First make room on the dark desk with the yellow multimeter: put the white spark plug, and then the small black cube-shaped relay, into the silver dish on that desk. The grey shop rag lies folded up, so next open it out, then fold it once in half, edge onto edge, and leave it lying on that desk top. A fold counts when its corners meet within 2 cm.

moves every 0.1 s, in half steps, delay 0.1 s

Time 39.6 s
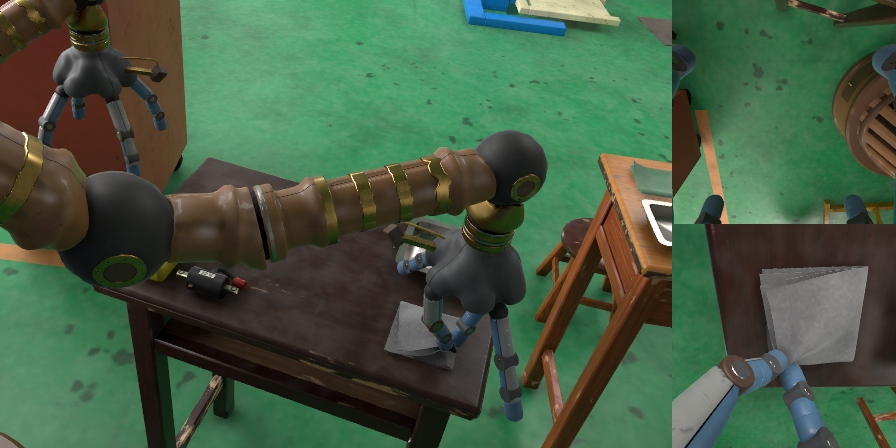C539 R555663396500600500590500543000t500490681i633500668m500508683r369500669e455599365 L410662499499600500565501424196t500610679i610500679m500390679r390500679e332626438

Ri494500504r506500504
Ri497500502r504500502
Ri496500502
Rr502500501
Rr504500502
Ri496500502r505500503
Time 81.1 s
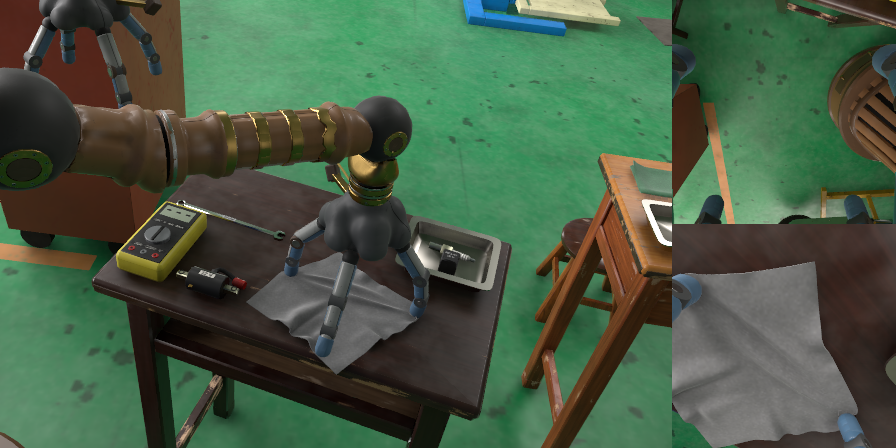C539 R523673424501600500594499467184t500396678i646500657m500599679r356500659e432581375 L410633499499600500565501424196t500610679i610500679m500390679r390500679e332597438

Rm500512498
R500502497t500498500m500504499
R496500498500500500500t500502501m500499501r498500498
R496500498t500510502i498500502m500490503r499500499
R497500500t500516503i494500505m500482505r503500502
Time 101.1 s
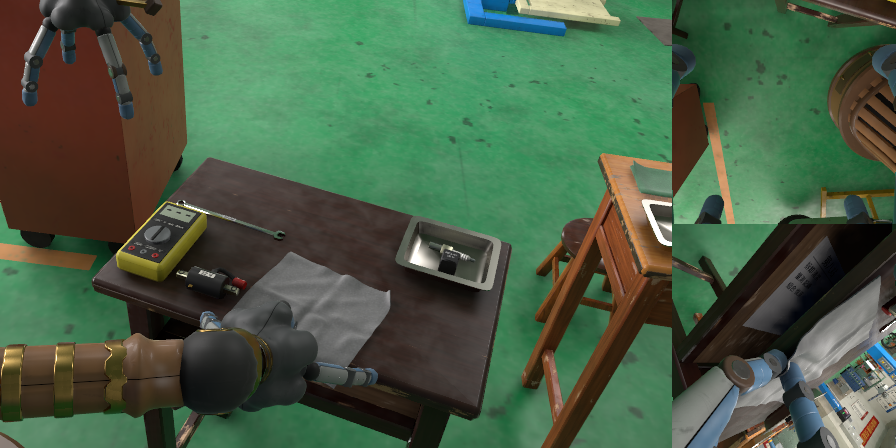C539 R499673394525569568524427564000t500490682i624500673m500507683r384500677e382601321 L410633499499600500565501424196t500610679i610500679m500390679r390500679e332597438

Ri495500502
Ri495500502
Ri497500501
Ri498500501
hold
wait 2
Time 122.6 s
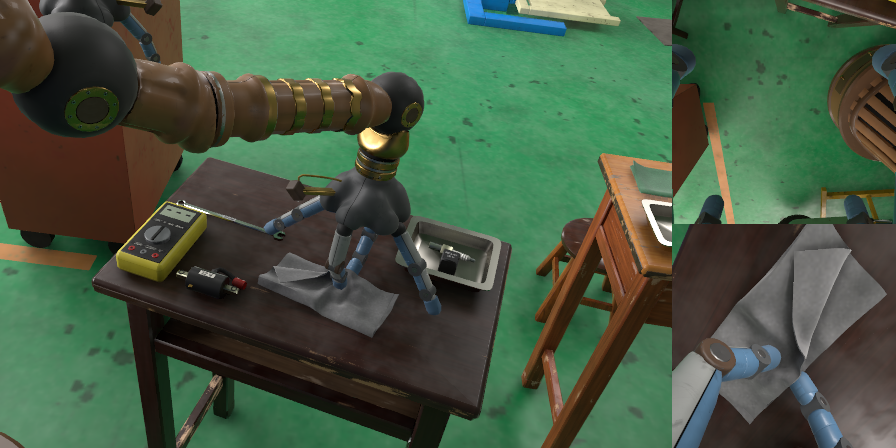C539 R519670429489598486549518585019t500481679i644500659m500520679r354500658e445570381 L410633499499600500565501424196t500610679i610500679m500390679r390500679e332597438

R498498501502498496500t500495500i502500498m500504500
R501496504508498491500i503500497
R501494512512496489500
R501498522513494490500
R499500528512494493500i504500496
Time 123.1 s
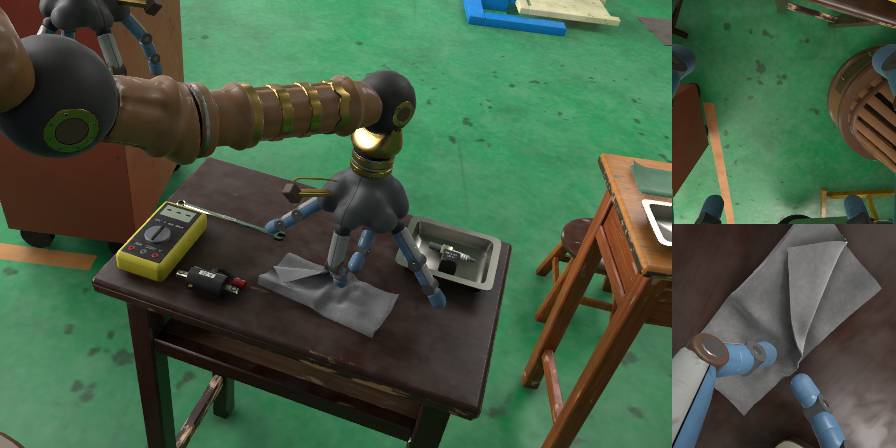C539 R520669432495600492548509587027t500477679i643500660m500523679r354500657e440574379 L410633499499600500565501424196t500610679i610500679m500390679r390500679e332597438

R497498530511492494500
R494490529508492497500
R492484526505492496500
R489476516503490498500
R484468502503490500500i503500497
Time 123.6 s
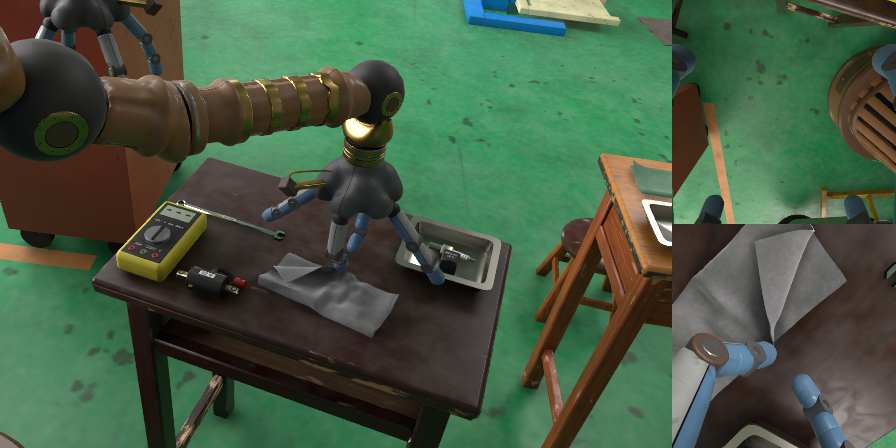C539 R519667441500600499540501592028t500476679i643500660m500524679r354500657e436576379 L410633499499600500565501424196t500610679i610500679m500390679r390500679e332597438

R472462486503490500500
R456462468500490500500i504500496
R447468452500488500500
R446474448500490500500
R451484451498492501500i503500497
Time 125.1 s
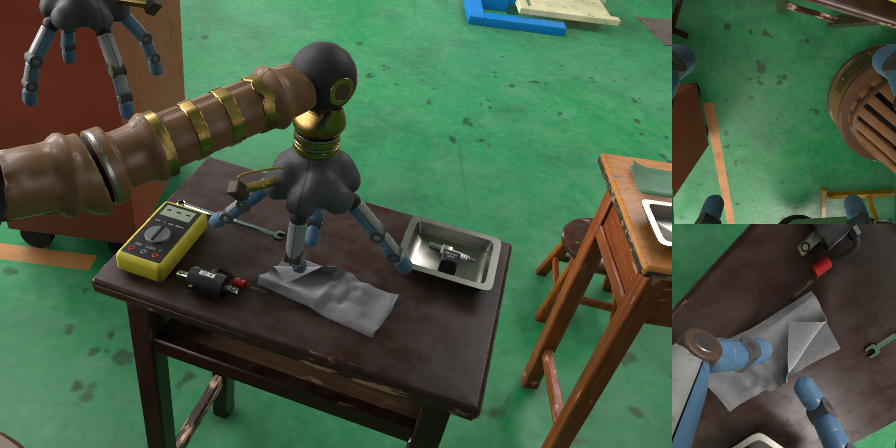C539 R503657427500600507523494597047t500466679i639500664m500533679r354500657e417592361 L410633499499600500565501424196t500610679i610500679m500390679r390500679e332597438

R506506498526486495500i503500497
R506510498530484497500i504500496
R506510498532482496500
R506510498532482496500i506500495
R506508498532484496500
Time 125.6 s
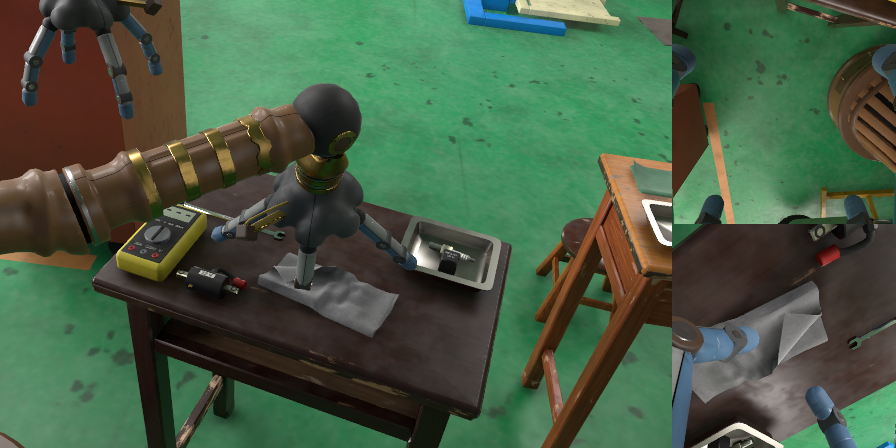C539 R505659428500594533507467594070t500455679i637500665m500545679r354500657e413595353 L410633499499600500565501424196t500610679i610500679m500390679r390500679e332597438

R507506500529484496500
R503512500522488496500i505500496
R499518506516492498500i505500496
R494522512509496498500i505500496
R492520519i505500496
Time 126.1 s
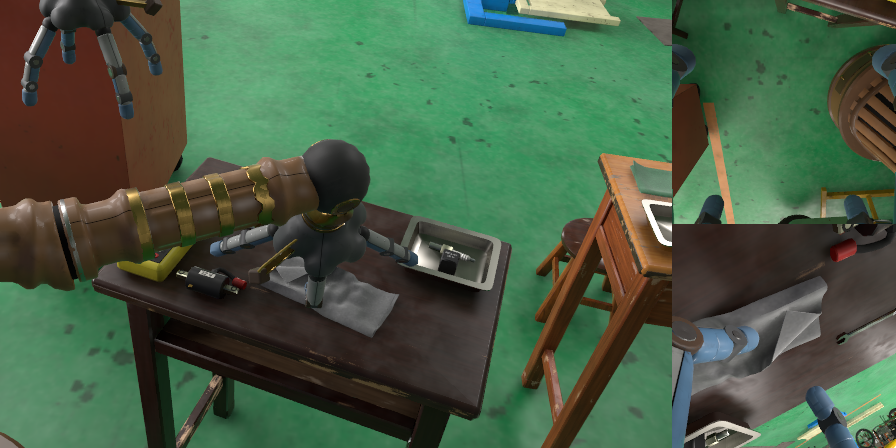C539 R506663430498587550497450587070t500455679i643500661m500545679r354500657e412596350 L410633499499600500565501424196t500610679i610500679m500390679r390500679e332597438

R491516524
R490506527
R487500530i502500498
R487498530
R487498530
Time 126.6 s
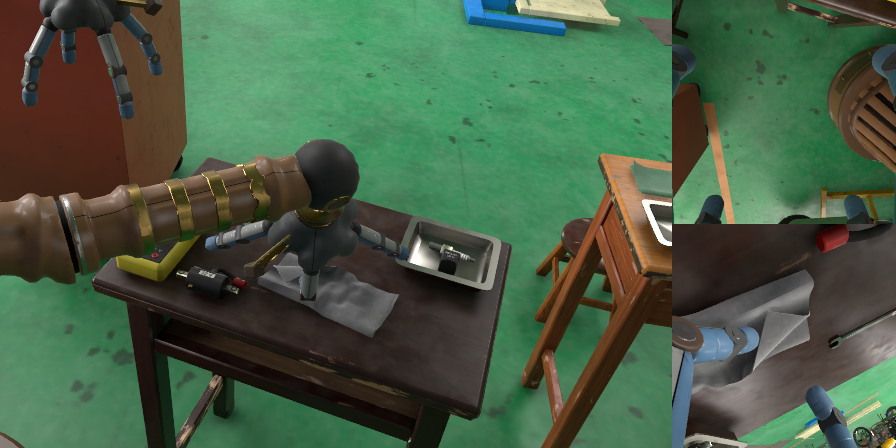C539 R503666438498587550497450587070t500455679i644500659m500545679r354500657e413596352 L410633499499600500565501424196t500610679i610500679m500390679r390500679e332597438

R488498531
R488498531
R488498531
R488496531
R489496528
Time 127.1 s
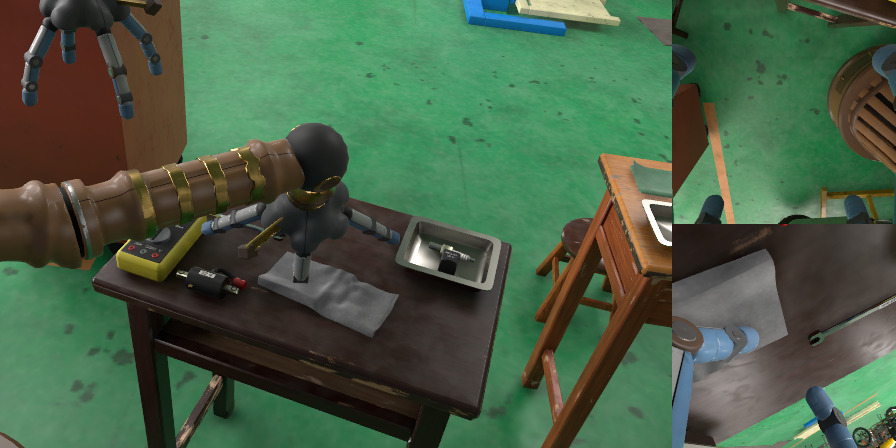C539 R501666446498587550497450587070t500455679i644500659m500545679r354500657e413595354 L410633499499600500565501424196t500610679i610500679m500390679r390500679e332597438

R489498528
R489498528
R489486526
R493470520497502500500e500494520
R494458499491508502500
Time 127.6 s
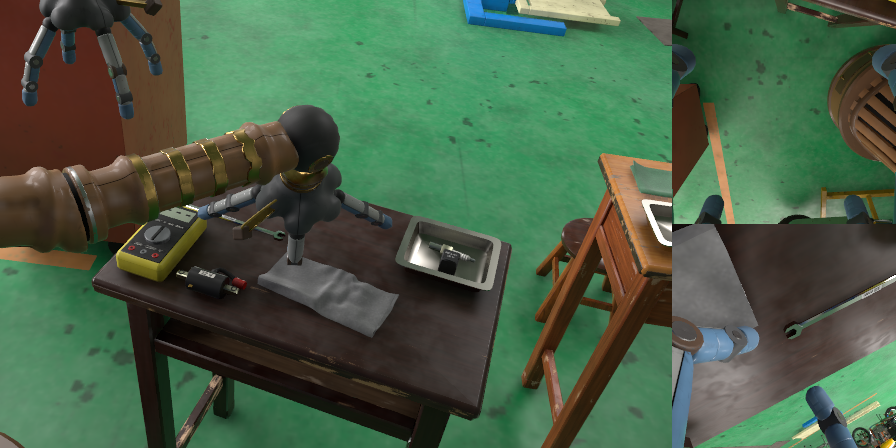C539 R498663454499587549498451587070t500455679i644500659m500545679r354500657e414594358 L410633499499600500565501424196t500610679i610500679m500390679r390500679e332597438

R496454471486512501500
R497452442478514501500
R499448426475516504500
R500448420472518503500
R500450423472518503500
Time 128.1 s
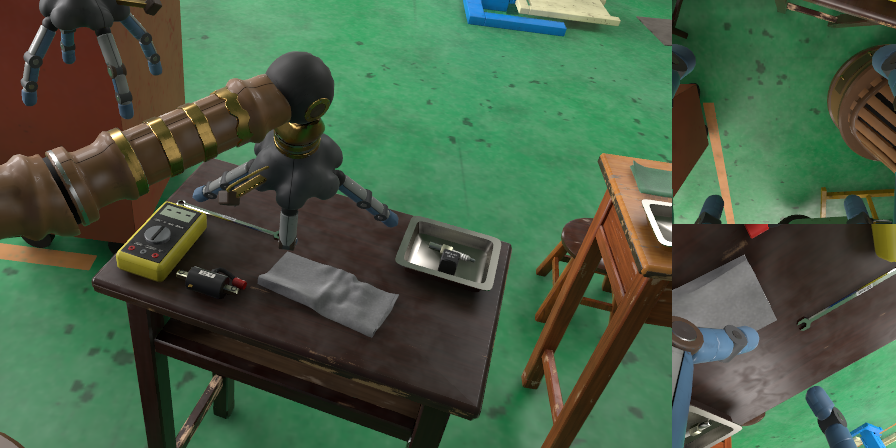C539 R498650438503595531512469594070t500455679i644500660m500545679r354500657e411595356 L410633499499600500565501424196t500610679i610500679m500390679r390500679e332597438

R499456436475514504500
R499466451481510504500
R499478468488506504500
hold
hold
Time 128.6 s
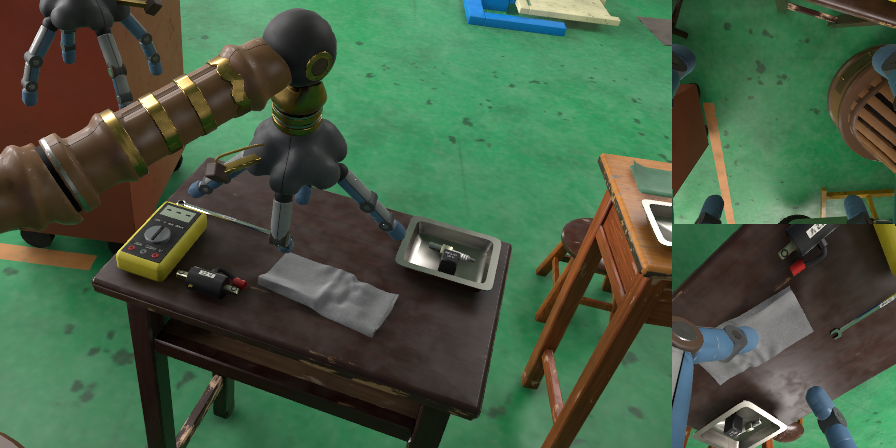C539 R498642427503598518520482596070t500455679i644500660m500545679r354500657e411595356 L410633499499600500565501424196t500610679i610500679m500390679r390500679e332597438

hold
R498486484t500494500m500506500
R498472467t500488500m500512500
R496460451t500484500m500516500
R496452441t500482500m500518500
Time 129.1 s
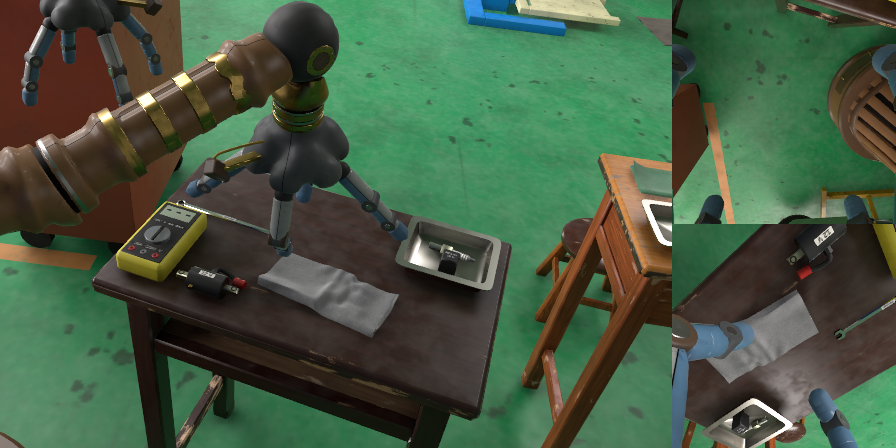C539 R498637420503598517520482596090t500445679i644500660m500555679r354500657e410596353 L410633499499600500565501424196t500610679i610500679m500390679r390500679e332597438

R496448438t500482500m500519500
R496448441t500482500m500519500
R497460452t500487500m500515500
R498472467
R497486482m500504500
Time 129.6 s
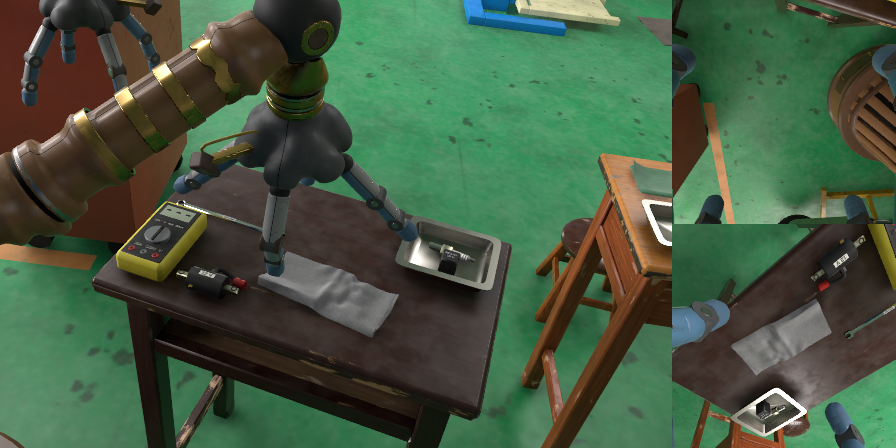C539 R497625407503598518520482596138t500421679i644500660m500579679r354500657e409597349 L410633499499600500565501424196t500610679i610500679m500390679r390500679e332597438

hold
hold
hold
hold
hold
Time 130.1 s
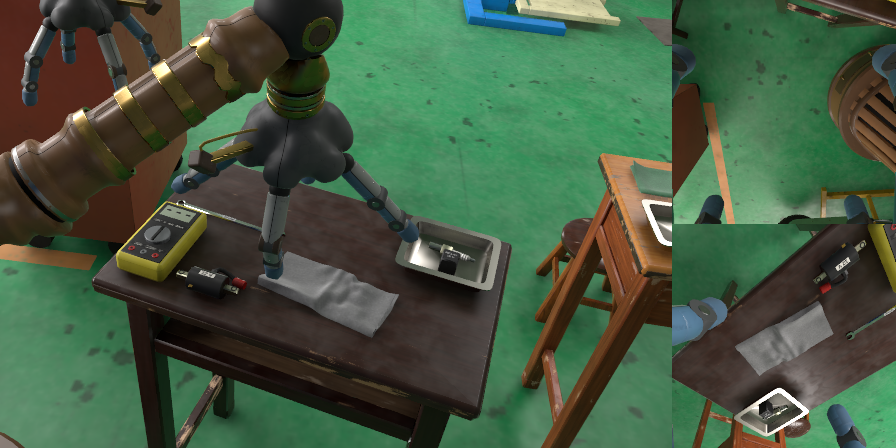C539 R497625406503598517520483596139t500421679i644500660m500580679r354500657e410597349 L410633499499600500565501424196t500610679i610500679m500390679r390500679e332597438

hold
hold
hold
hold
hold
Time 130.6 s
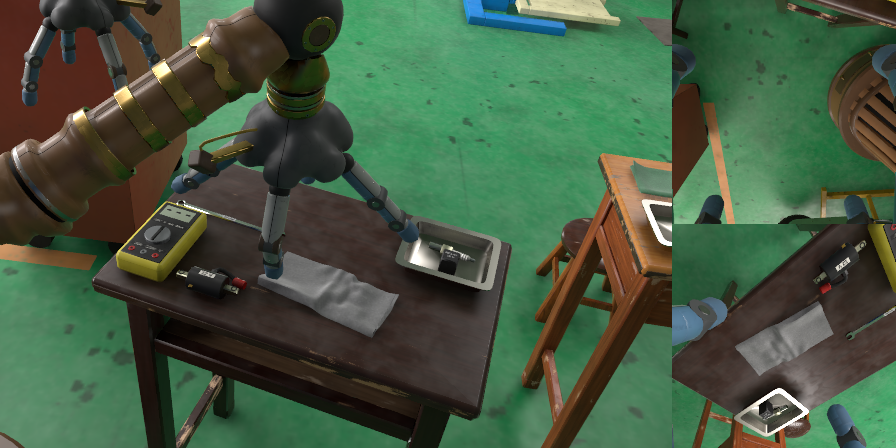C539 R497625406503599517520483596139t500421679i644500660m500580679r354500657e410597349 L410633499499600500565501424196t500610679i610500679m500390679r390500679e332597438

done
